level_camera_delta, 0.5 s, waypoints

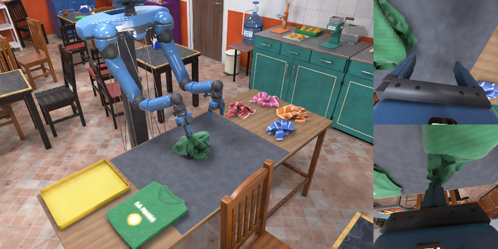R -14 976 1348, 33 89 -31, 71 -1 71, 5. L 161 1001 1575, 0 100 0, 76 0 65, 94. Base. Camera 1981, -2 56 83, 100 3 0

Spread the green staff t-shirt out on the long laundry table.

R511403509482492481499 L500500500 B500500500
